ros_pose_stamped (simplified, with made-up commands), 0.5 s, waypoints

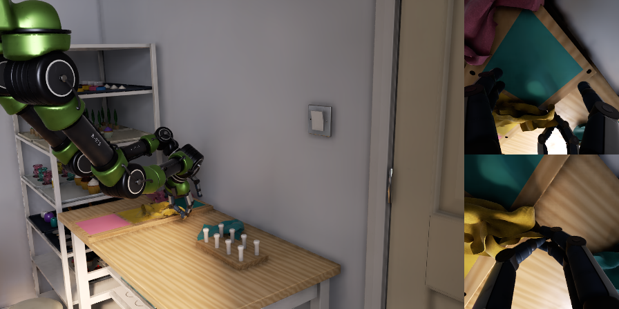R 615 96 816, 24 8 -97, 66 -74 10, 0, tips 0 -2 144, 12 5 147, -12 -2 144. L 693 225 847, 2 -4 -100, 61 -79 4, 120, tips 0 69 146, 12 -68 147, -12 -67 147. Base. Camera -204 -1303 1383, 59 78 -21, 80 -60 -3
right_pose: {position: {x: 0.6153, y: 0.0958, z: 0.8155}, orientation: {x: 0.925, y: 0.359, z: 0.129, w: 0.004}}
right_gripper: {position: 0.0000}
right_thumb: {thumb_x: 0.0000, thumb_y: -0.0021, thumb_z: 0.1438}
right_index: {index_x: 0.0115, index_y: 0.0045, index_z: 0.1473}
right_middle: {middle_x: -0.0115, middle_y: -0.0022, middle_z: 0.1444}
left_pose: {position: {x: 0.6928, y: 0.2251, z: 0.8467}, orientation: {x: 0.946, y: 0.324, z: 0.003, w: 0.022}}
left_gripper: {position: 0.1197}
left_thumb: {thumb_x: 0.0000, thumb_y: 0.0689, thumb_z: 0.1456}
left_index: {index_x: 0.0115, index_y: -0.0683, index_z: 0.1467}
left_middle: {middle_x: -0.0115, middle_y: -0.0675, middle_z: 0.1469}
base: {forward: 0.0000, left: 0.0000, turn_left: 0.000}

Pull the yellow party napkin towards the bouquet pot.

right_pose: {position: {x: 0.6190, y: 0.1052, z: 0.8235}, orientation: {x: 0.969, y: 0.199, z: 0.136, w: -0.048}}
right_thumb: {thumb_x: 0.0000, thumb_y: 0.0277, thumb_z: 0.1225}
right_index: {index_x: 0.0115, index_y: -0.0241, index_z: 0.1303}
right_middle: {middle_x: -0.0115, middle_y: -0.0222, middle_z: 0.1311}
left_pose: {position: {x: 0.6913, y: 0.2176, z: 0.8378}, orientation: {x: 0.946, y: 0.324, z: 0.001, w: -0.002}}
left_gripper: {position: 0.1191}
left_thumb: {thumb_x: 0.0000, thumb_y: 0.0695, thumb_z: 0.1455}
left_middle: {middle_x: -0.0115, middle_y: -0.0673, middle_z: 0.1466}
